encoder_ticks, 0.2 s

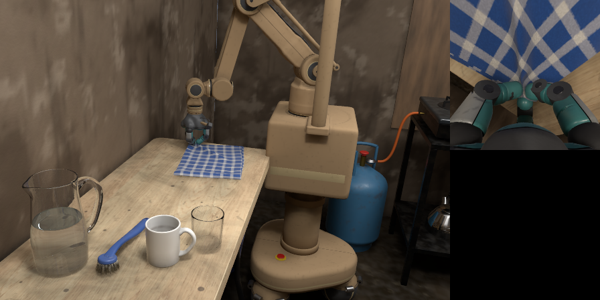R joints -22 48 165 0 90 1, 454 168 23, 0 0 -100, 93 36 0, 6, tips 0 -15 114, 10 6 112, -11 6 112. Torso joints 64. Camera -14 1713 592, 20 -91 -35, -97 -23 4
1803,2592,3925,2049,3074,2055,6,0,-15,114,10,6,112,-11,6,112,64

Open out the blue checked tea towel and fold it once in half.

1800,2592,3927,2049,3074,2057,0,0,-11,111,3,2,107,-5,3,108,64
